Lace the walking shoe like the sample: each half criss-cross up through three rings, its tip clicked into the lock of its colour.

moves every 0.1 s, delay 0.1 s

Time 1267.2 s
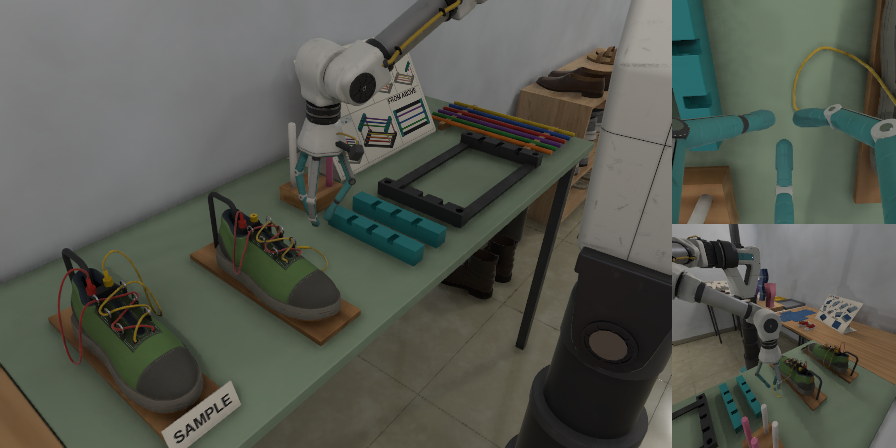C533 R494642469495600505405496470019t500485699i514508700m485509699e576525486

R493505498501476504500
R493507497501476505500
R492507497501476506500
R493508497502476506500
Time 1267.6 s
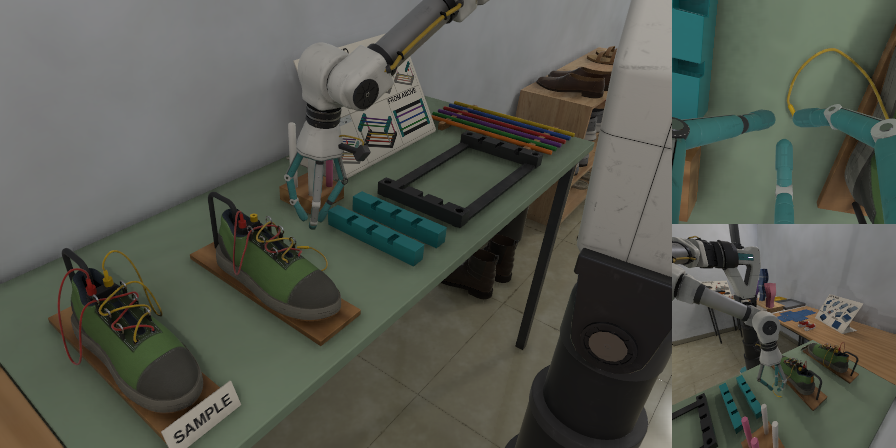C533 R491644469489599504417493444019t500485699i514508700m485509699e576524486

R492508497502477506500
R492508498502477505500
R493506498501480505500
R494504498501484504500
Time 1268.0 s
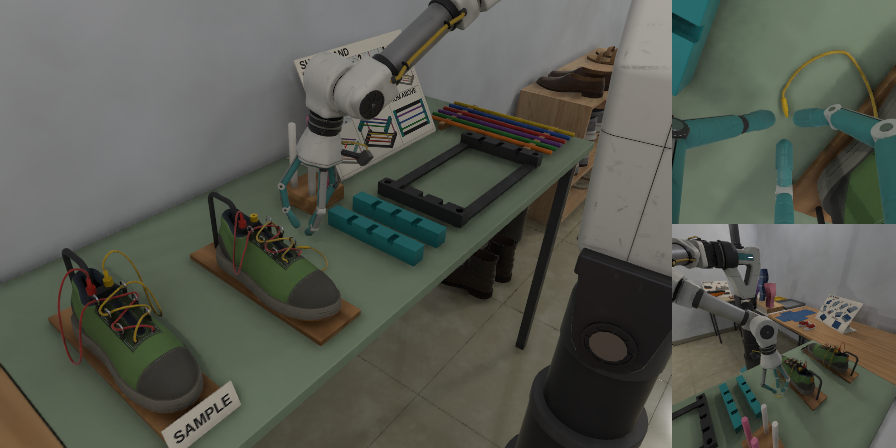C533 R488647469482598502436489424019t500485699i514508700m485509699e577526486

hold
hold
hold
hold
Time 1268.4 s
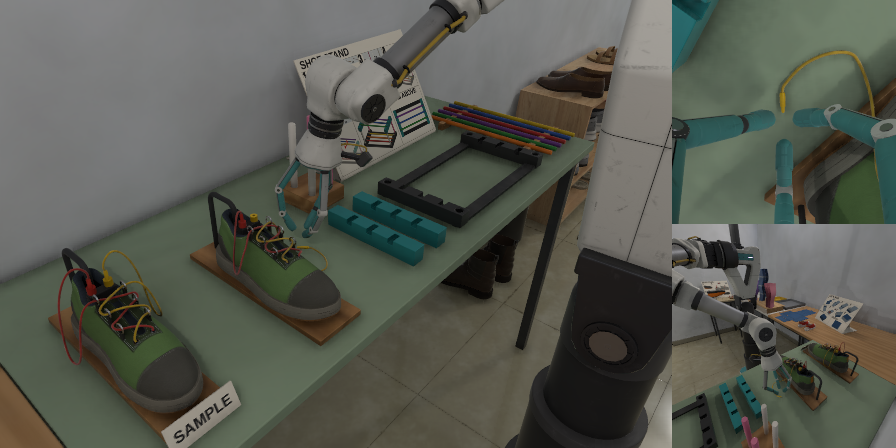C533 R487648468479598500445488417019t500485699i514508700m485509699e577527486

Rm494503500
Rm490505502
Rm490506502
Rm490506502
Rm490506502
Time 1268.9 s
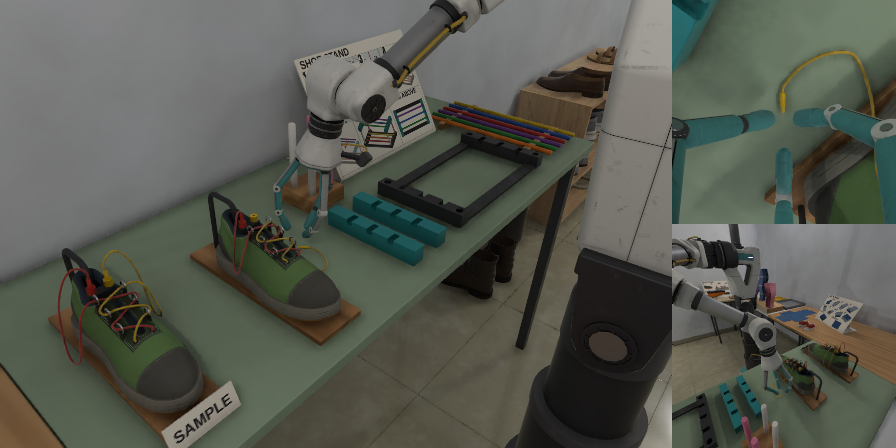C533 R487648468479598500445488417027t500485699i514508700m475514701e577527486

Rm490506501
Rm490506501
Rm489506501
Rm489506500
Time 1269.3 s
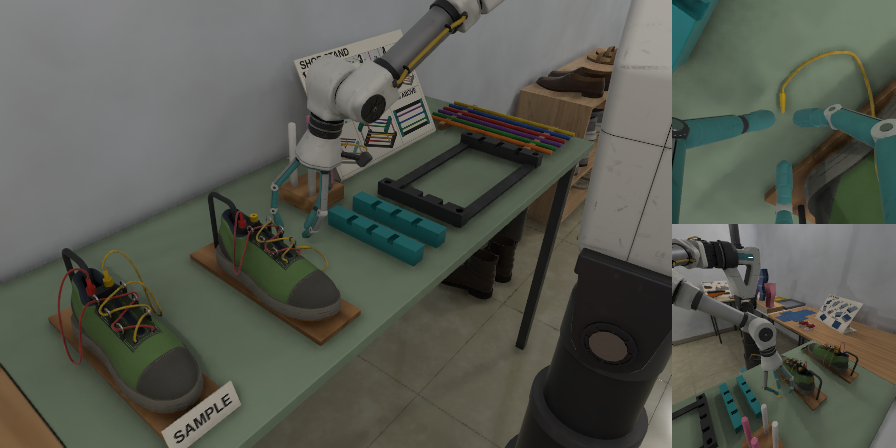C533 R487648468479598500445488417035t500485699i514508700m464521703e577527486

Rm489506500
Rm489506500
Rm489506499
Rm489506499
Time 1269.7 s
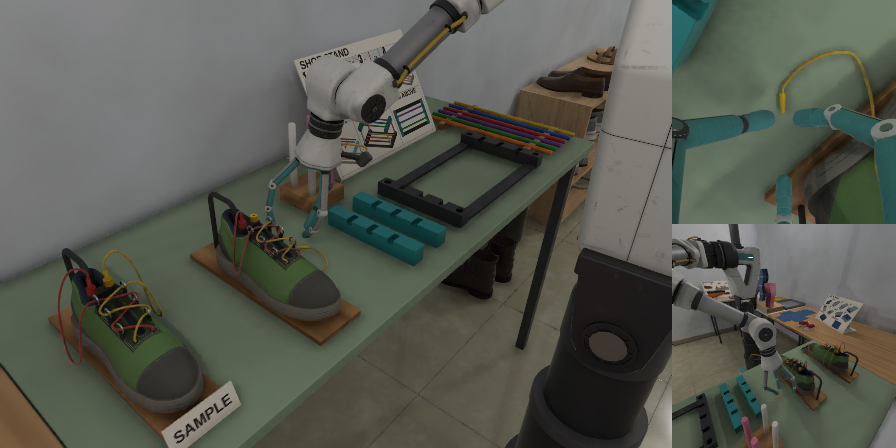C533 R487648468479598500445488417048t500485699i514508700m448530703e577527486

Rm489506498
R500500499m490506498
R500501499500499500500m490506498
R500504499m490506497
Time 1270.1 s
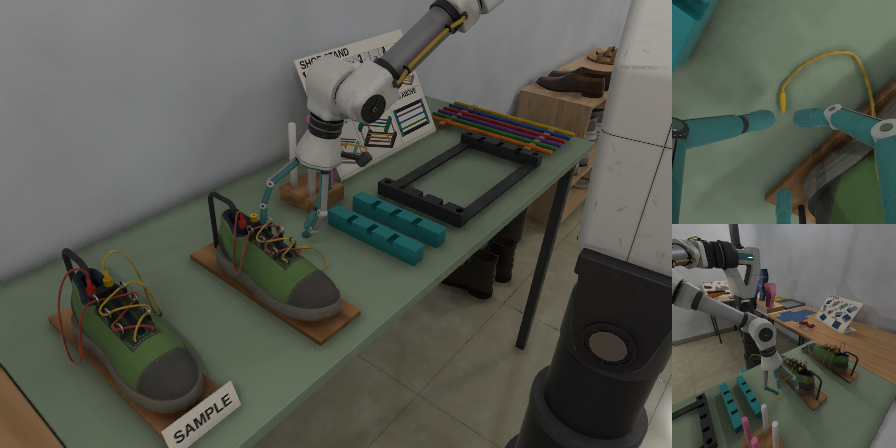C533 R487648468479598500445488417058t500485699i514508700m435537701e577527486

R501506499500498501500m490506497
R501509499m490506497
R501509499499498501500m490506497
R500509499m490506496e503510500
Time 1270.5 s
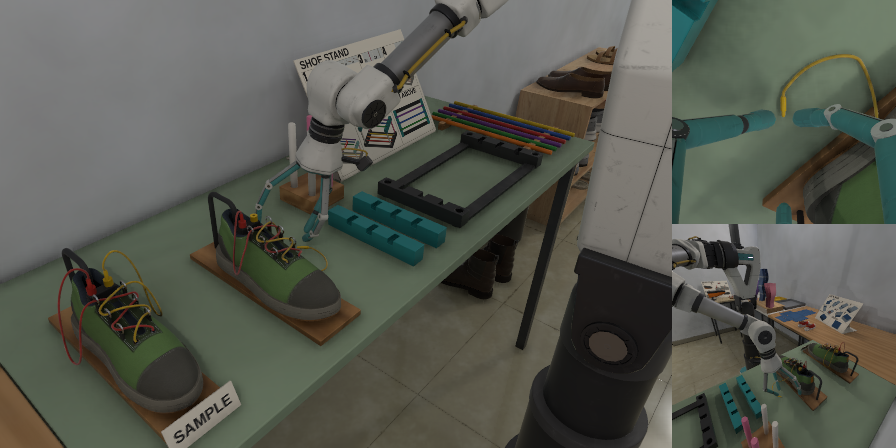C533 R487650469478598500447488416068t500485699i514508700m422545698e577528486

R500509499499498501500m490506496
R500510499m490506495e504514499
R500509500m490506495
R500508499m492505496
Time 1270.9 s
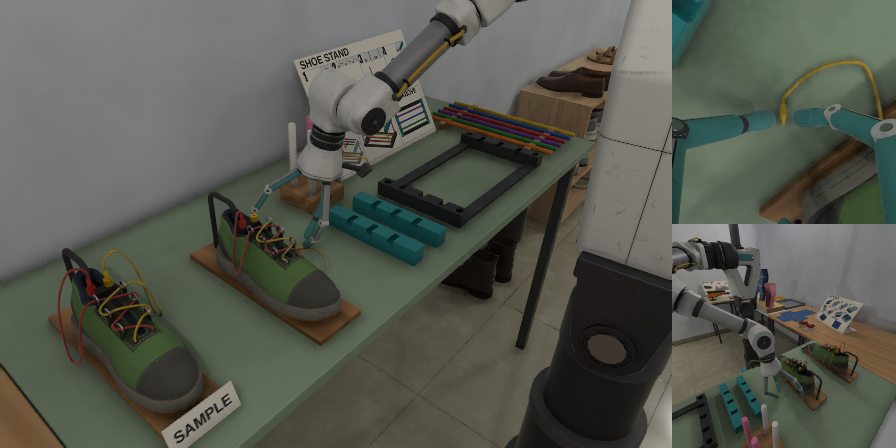C533 R486654469477597498449486415078t500485699i514508700m409552692e578532486

R500507499m494503498
R500504499m496502499
Rm496502499
Rm496503498
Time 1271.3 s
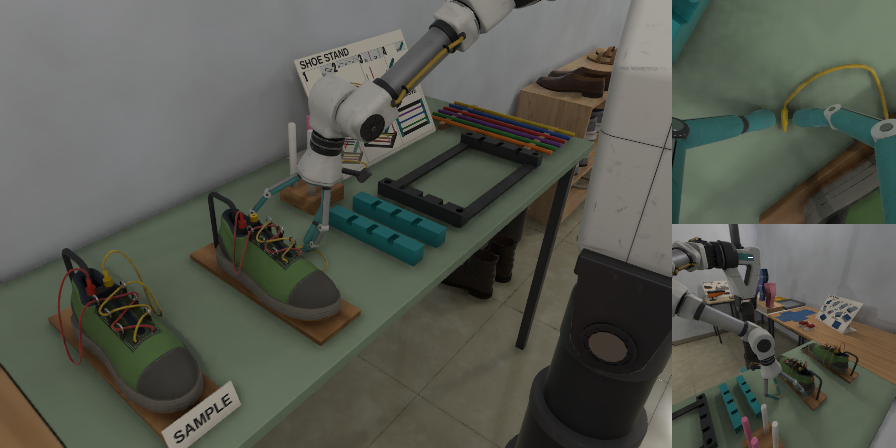C533 R486656469477597498449486415084t500485699i514508700m401557689e577534485

Rm496503498
Rm496503498
Rm496502498
Rt500505500i496498500m500500501
Rm496502498
Rm496502498
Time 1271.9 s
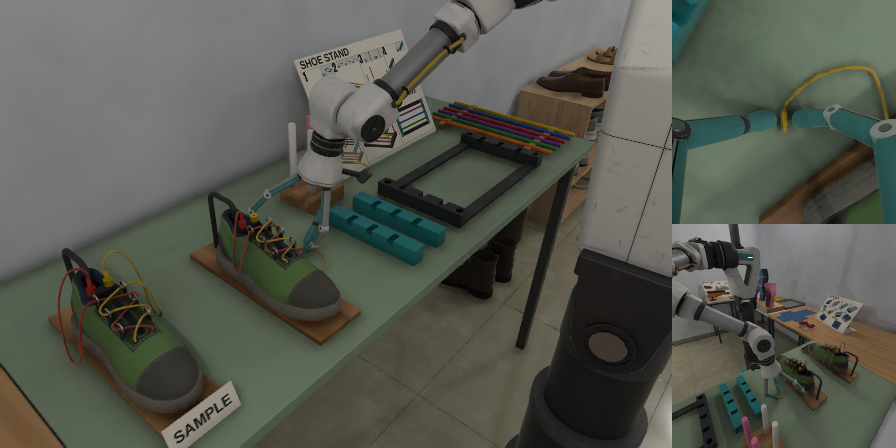C533 R487657469477597498449486415085t500487699i512507700m395561687e578534485

Rm495503497
Rm496502497
Rm496502497
Rm496502498
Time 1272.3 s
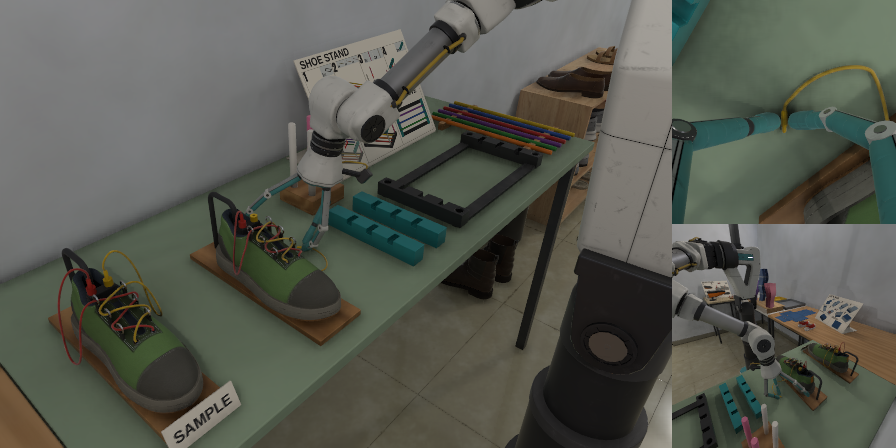C533 R487657469477597498449486415087t500490699i510506700m389564683e578534485

Rm498501499
Rm498501499
Rm498501498
hold
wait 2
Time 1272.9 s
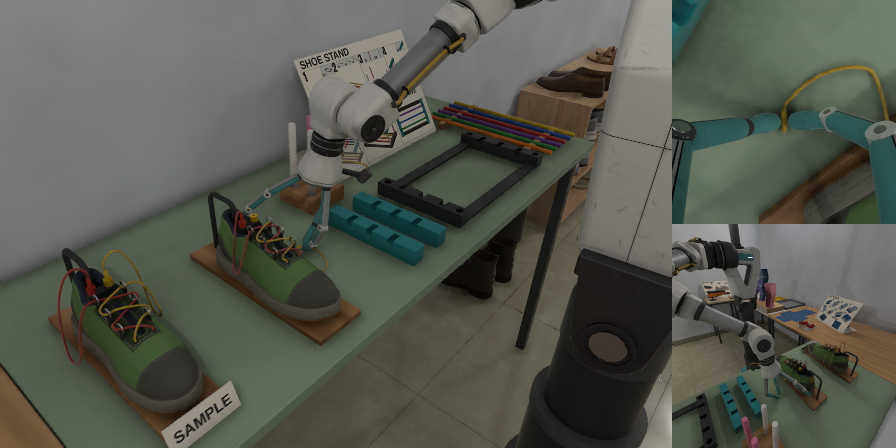C533 R487657469477597498449486415090t500490699i510506700m385567680e578534485

R500499498
hold
R501500498
hold
hold
R500500499
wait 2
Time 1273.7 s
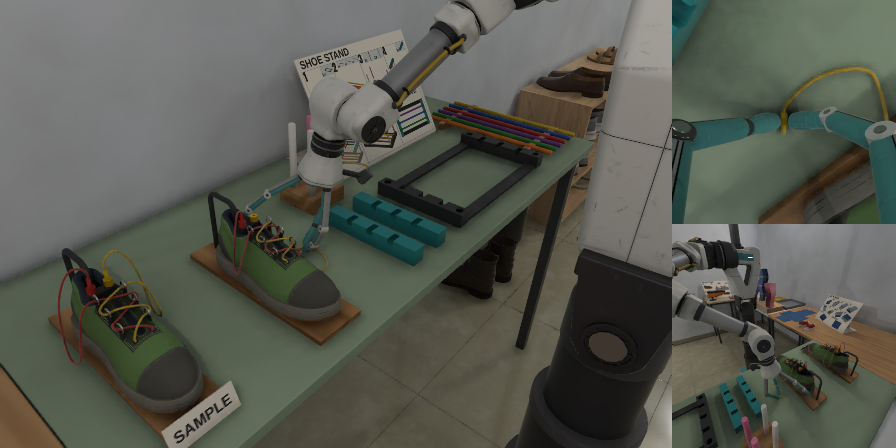C533 R487657469477597498449486415091t500490699i510506700m384567679e578535485

Rt500499500
hold
Rt500499501i499499499
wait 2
Ri501500500
hold
Rt500499500
R501499498i500501501
Rt500498500
hold
Rt500499500
hold
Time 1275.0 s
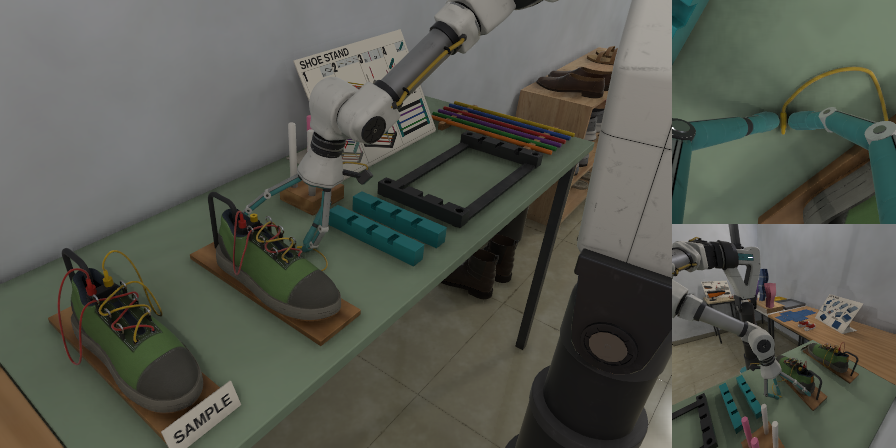C533 R487657468477597498449486415091t500488700i509506700m384567679e578535485

Rt500501500
hold
Rt500502500
Rt500502500
Rt500506499i493496498
Rt500506499
hold
Rt500503499i497497498
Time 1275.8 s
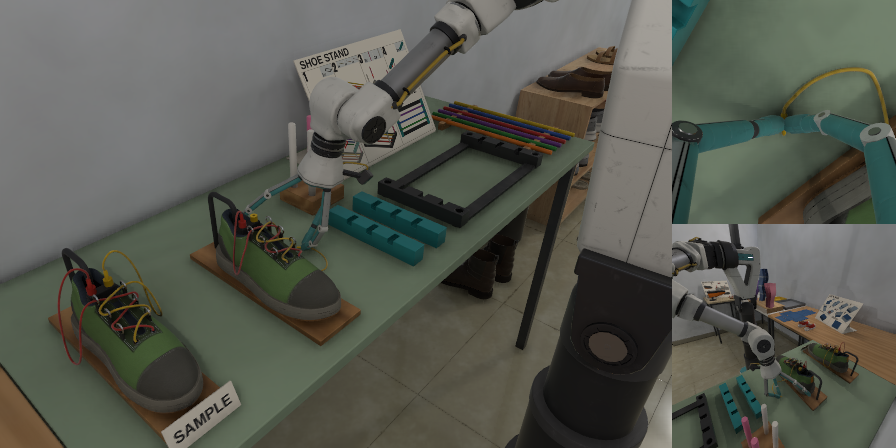C533 R487657469477597498449486415084t500495699i505503699m384567679e578535485

Rt500504500i496496498
Rt500504499i494494497
Rt500505499i493493496
Ri493491496
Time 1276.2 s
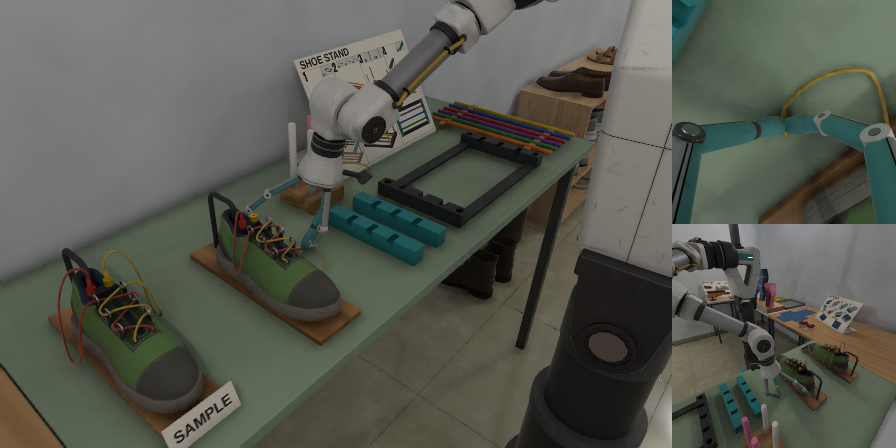C533 R487657469477597498449486415083t500496699i504503698m384567679e578535485

Rt500505498
hold
hold
R501493499
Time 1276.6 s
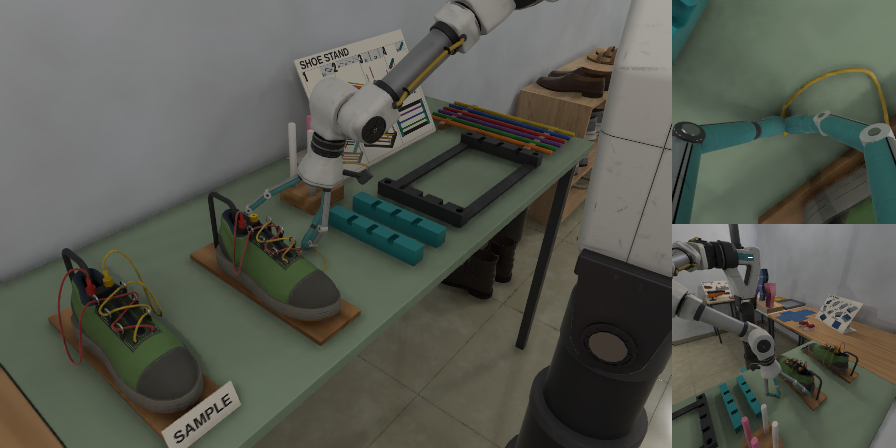C533 R487657469477597498449486415083t500496699i504503698m384567679e578535485

R502487499500501500500
R502478500501503500500
R502473500501506500500
R503469499501508500500
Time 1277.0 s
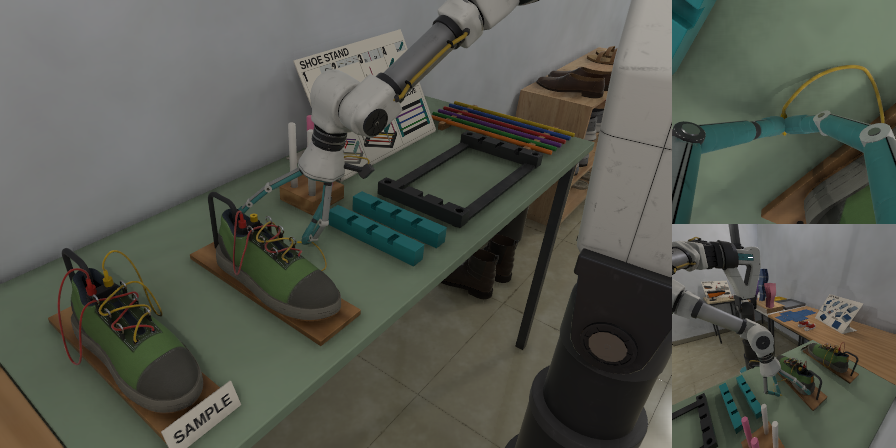C533 R487653469477597499447486416083t500496699i504503698m384567679e579533486

R505467499501510499500
R505467498501513499500
R504467498501515499500
R505468498501516499500e506486502
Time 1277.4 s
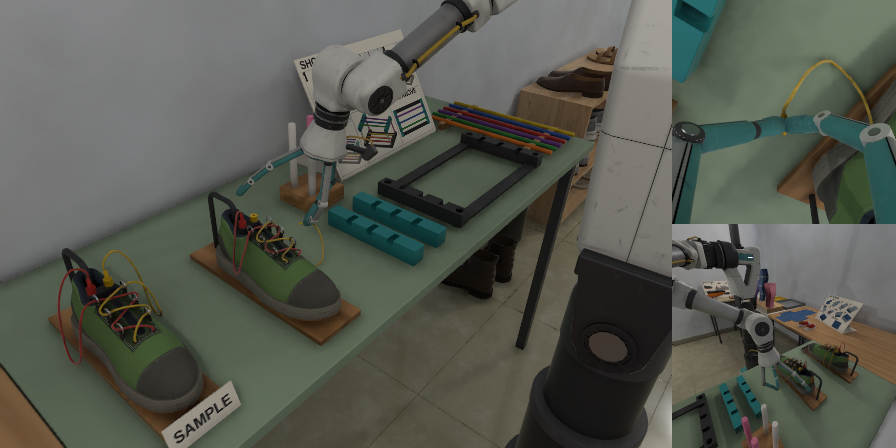C533 R489642469477597503437487424083t500496699i504503698m384567679e583529487

R505469498501517499500
R504468498501517499500
R505469497500517499500
R504469498500518499500
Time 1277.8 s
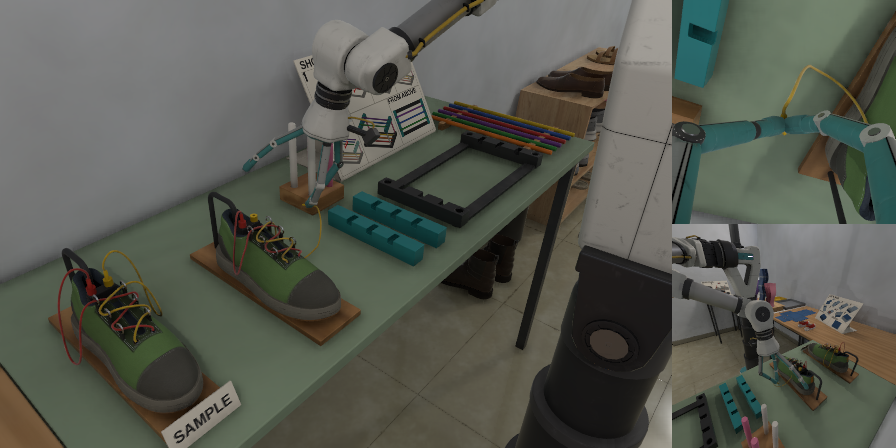C533 R490632469479598508423489437083t500496699i504503698m384567679e585524488

R504472498500520498500
R503474498499522498500
R503475499499523498500
R503476498499523499500
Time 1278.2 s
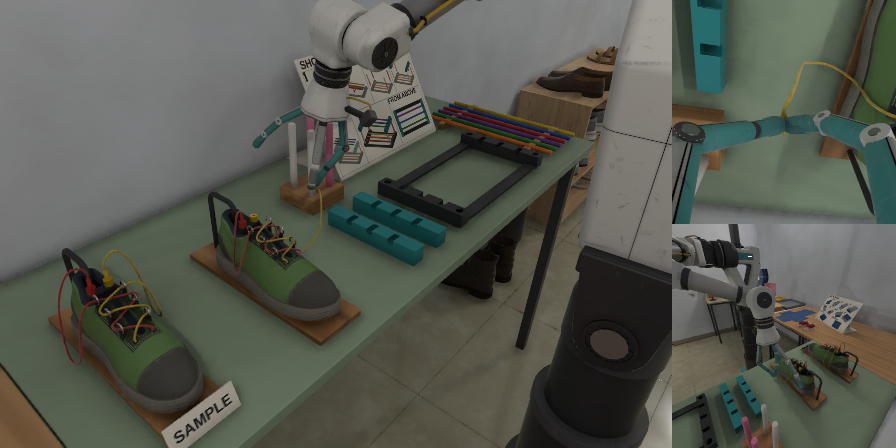C533 R492623469483598511410490458083t500496699i504503698m384567679e585521488

R504476498499523499500
R503476498499523499500e498487500
R502476499499523498500
R501480500499523498500
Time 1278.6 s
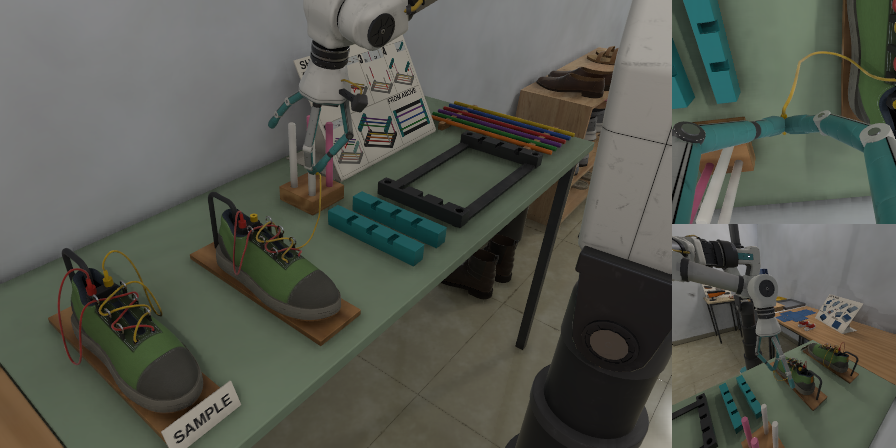C533 R493615469488598514402490483083t500496699i504503698m384567679e585518488

R500484500498523498500
R500488500497523499500
R499490500496522499500
R499491500496522499500
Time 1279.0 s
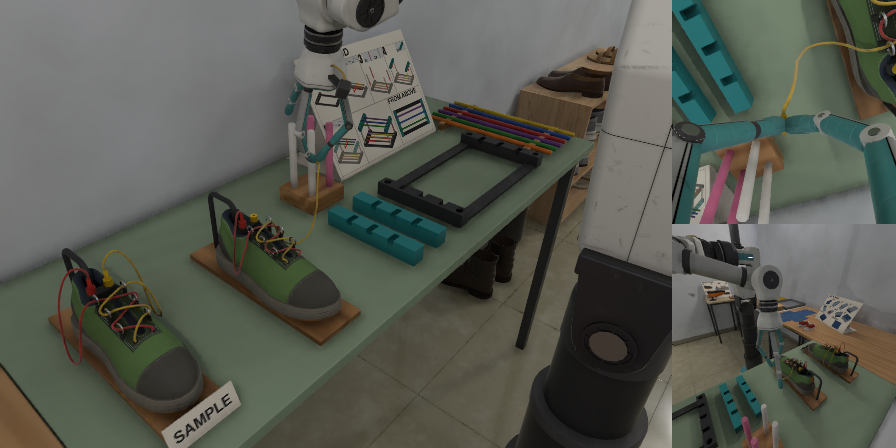C533 R493610470493599514401492511083t500496699i504503698m384567679e583515488

R499490500496522499500
R499490500497523499500e496495499
R500490500496523499500
R499491501496523499500
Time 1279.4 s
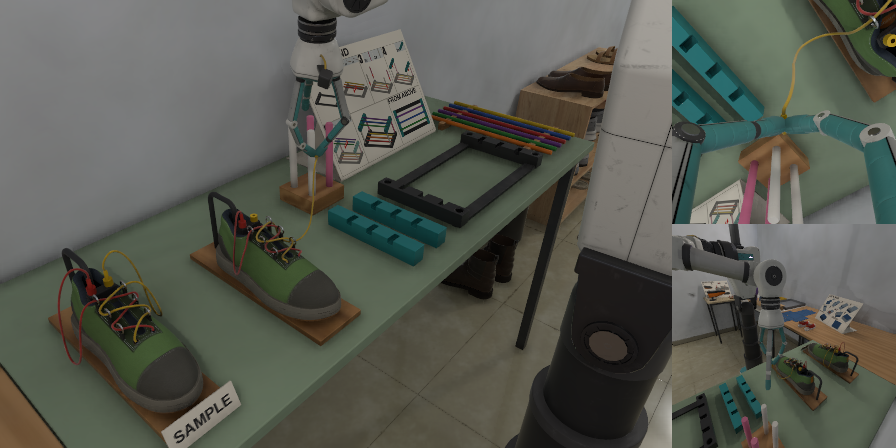C533 R493608470497599511406494533083t500496699i504503698m384567679e581514488

R499493501494522500500
R499495501492521501500
R499496501490520502500
R498496501489519503500
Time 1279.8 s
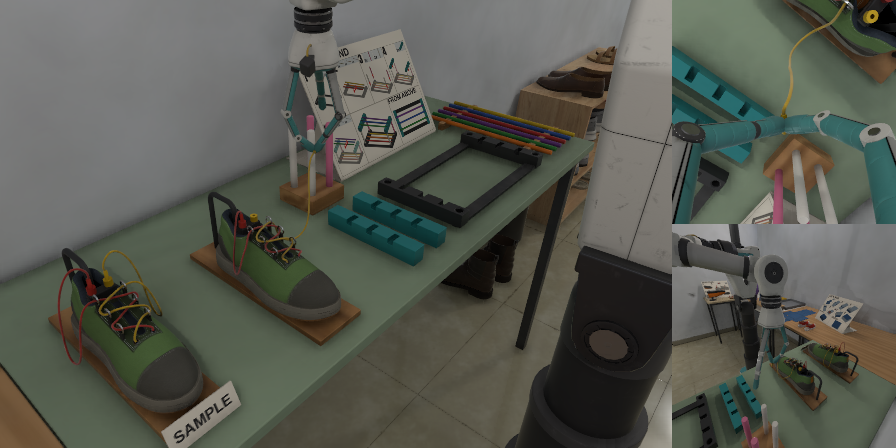C533 R493605470499600503420497559083t500496699i504503698m384567679e581514487

R498496501488519504500
R497497500488519504500
R498498501488520504500
R497498500488520504500e514504503
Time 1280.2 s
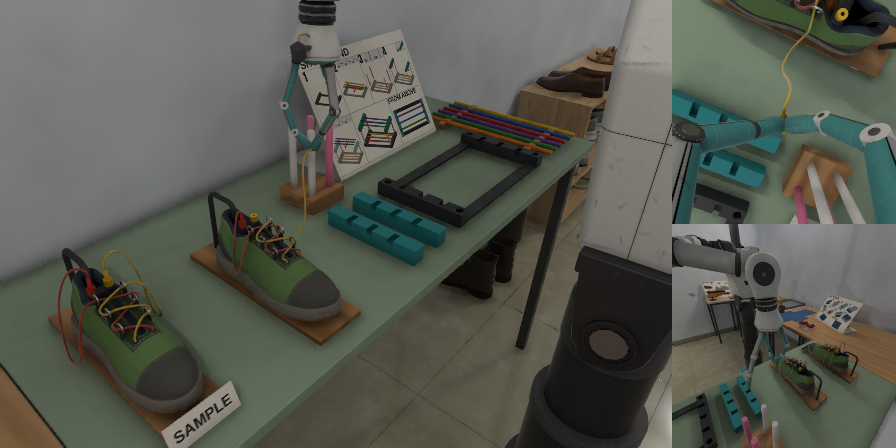C533 R492604470494599490435504576083t500496699i504503698m384567679e585515488

R497498500488519504500
R495501497486515507500
R493504494484511510500
R492507493483508512500
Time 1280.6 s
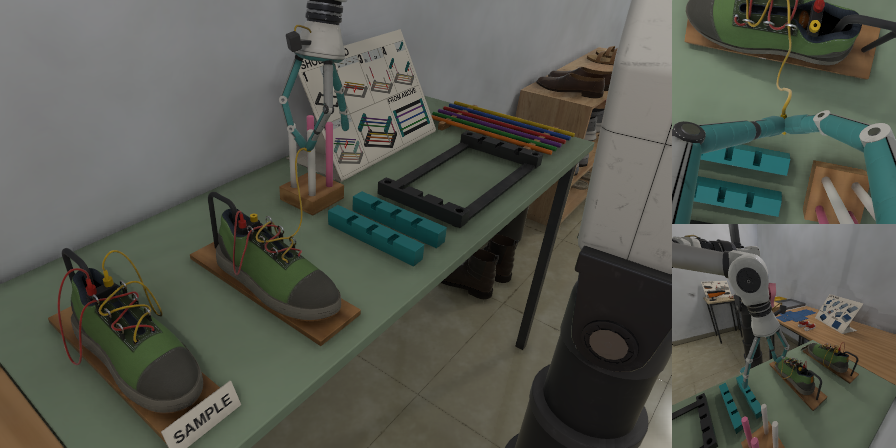C533 R489604469485596477451513586083t500496699i504503698m384567679e590517489

R491508492482507513500
R490508491482507513500
R491509491482507514500
R491509491483507514500
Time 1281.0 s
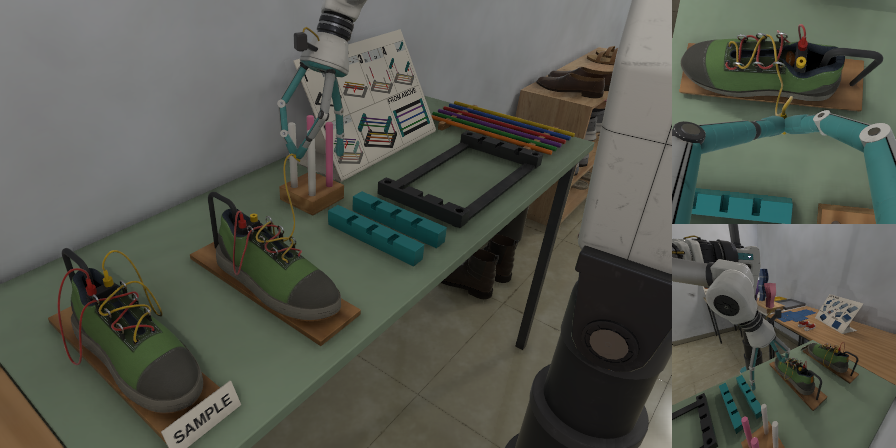C533 R486606466471588462456523587083t500496699i504503698m384567679e597523489

R492509491483507514500
R491510489483507513500
R489512487484506513500
R486514484485505513500e502524497
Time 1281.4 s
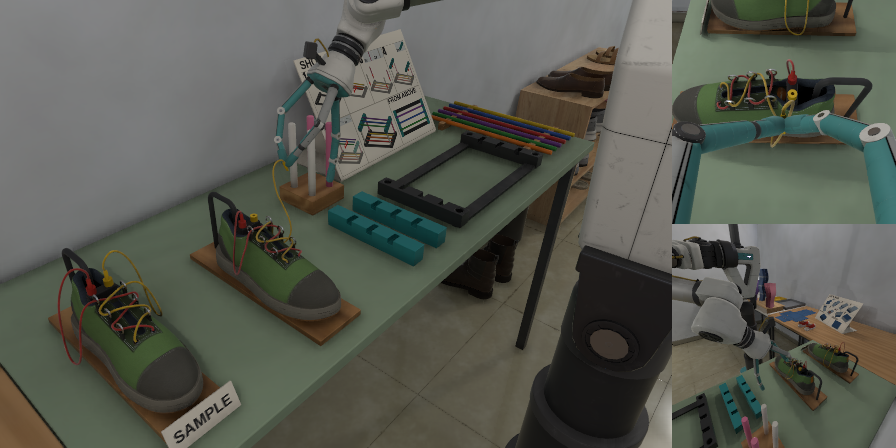C533 R481609462453571447458535584082t500496699i504503698m384567679e602530489

R484515483486504513500
R483517481487504512500
R483516481488503512500
R486514483490503510500
